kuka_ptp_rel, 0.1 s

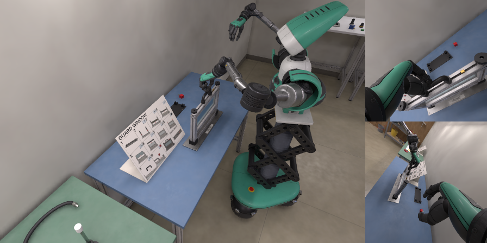R joints 137 97 -97 107 131 -84 -37, 371 -350 1213, 14 22 -97, 51 82 26, 44, tips 15 17 124, 23 76 126, 6 76 125, -10 40 66, -21 39 60. L joints 118 47 -103 119 73 -66 63, 480 77 1064, 0 0 -100, -97 26 0, 0, tips 15 -43 124, 24 -50 125, 6 -50 125, -10 -41 65, -21 -39 59. Torso joints 276. Base. Camera 330 1205 1791, 19 -73 -65, -97 -25 -1

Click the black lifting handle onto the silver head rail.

R: PTP_REL {A1 -0.06, A2 -0.14, A3 -0.08, A4 -0.15, A5 0.00, A6 0.06, A7 -0.07}
R: GRIP(43.8)
L: PTP_REL {A1 -0.40, A2 -0.02, A3 -0.21, A4 -0.01, A5 -0.50, A6 0.26, A7 0.17}
L: SET_thumb({thumb_x -0.6, thumb_y 6.6, thumb_z 3.1})
L: SET_index({index_x 0.8, index_y -3.3, index_z 1.7})
L: SET_middle({middle_x 0.3, middle_y -2.9, middle_z 1.6})
L: SET_ring({ring_x 0.0, ring_y 0.0, ring_z -1.5})
L: SET_little({little_x 1.0, little_y 0.0, little_z -1.3})
